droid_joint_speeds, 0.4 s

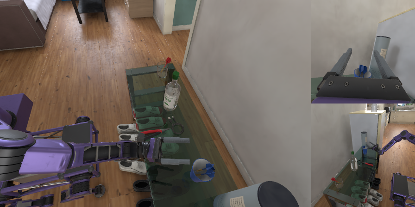R joints 48 76 37 86 -23 -76 148, 728 -287 233, 89 -35 30, -39 -91 10, 70. Torso joints 55. Camera 554 -433 753, 19 57 -80, 97 -25 4

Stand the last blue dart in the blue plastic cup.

[0.00, -0.02, -0.01, 0.02, 0.01, -0.01, 0.01, 0.13, -0.001]
